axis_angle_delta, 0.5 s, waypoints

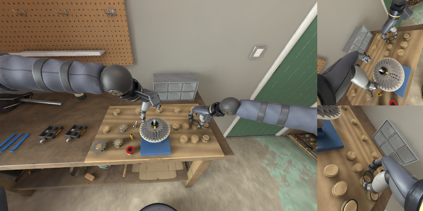R 541 -196 69, 2 1 -100, 81 58 2, 37, tips 15 18 124, 24 71 125, 6 71 125, -10 41 63, -22 39 57. L 451 47 225, 3 3 -100, -84 54 -1, 79, tips 15 -1 125, 24 -95 125, 6 -95 125, -10 -41 65, -21 -39 59. Base. Camera 135 1 543, 75 3 -66, 3 -100 0

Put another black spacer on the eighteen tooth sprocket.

right position: -5.8 13.6 12.4; rotation: -0.19 -0.44 -0.88 0.6; gripper: 2.2; thumb: 0.1 0.4 0.0; index: 0.0 -0.1 0.0; middle: 0.0 -0.3 -0.1; ring: 0.0 0.0 -0.1; little: 0.1 0.0 -0.1
left position: 6.6 14.7 0.2; rotation: -0.19 0.17 -0.97 7.3; gripper: 7.7; thumb: 0.0 0.1 0.0; index: 0.0 0.1 0.0; middle: 0.0 0.2 0.0; ring: 0.0 0.0 0.1; little: 0.0 0.0 0.1
base: 0.0 0.0 0.0
